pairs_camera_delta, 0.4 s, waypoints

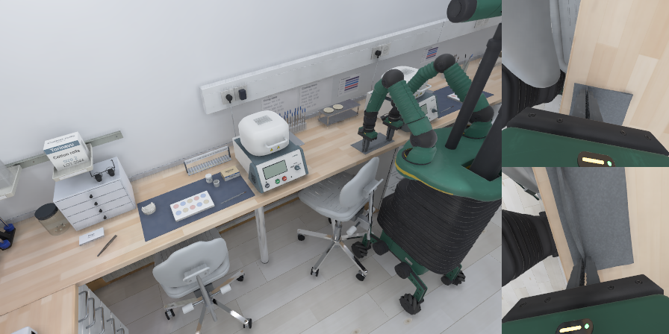R 913 -187 1826, 11 79 61, -45 -51 73, 7. L 726 -111 1762, 11 79 60, -45 -50 74, 4. Base. Camera 1115, -10 -77 -63

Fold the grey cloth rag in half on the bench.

R: position x=-4 y=-2 z=+6 rotation rx=+0.0 ry=+0.1 rz=-0.2 grip=-2 | L: position x=-4 y=-2 z=+6 rotation rx=-0.1 ry=+0.2 rz=-0.1 grip=+2 | base forward=+1 left=+0 turn_left=+0.0
